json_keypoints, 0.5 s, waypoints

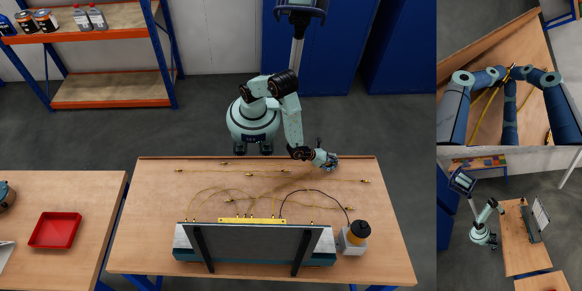R 308 406 30, -8 83 -55, 83 36 42, 9, tips 0 -14 146, 9 5 144, -11 8 146. Base. Camera 1204 -18 1310, -62 -11 -78, -6 99 -10
{"arm": {"points": [317.7, 306.2, 96.2, 296.4, 401.0, 24.3, 320.5, 411.3, 36.6], "thumb": [0.0, -13.5, 145.7], "index": [8.6, 4.6, 144.2], "middle": [-11.4, 8.3, 145.9]}, "base": [0.0, 0.0, 0.000]}

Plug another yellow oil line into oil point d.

{"arm": {"points": [317.9, 306.2, 88.1, 300.1, 402.6, 18.3, 316.8, 409.7, 26.7], "thumb": [0.0, -11.1, 144.7], "index": [8.8, 4.6, 144.2], "middle": [-10.4, 4.3, 144.5]}, "base": [-0.5, -0.1, 0.000]}
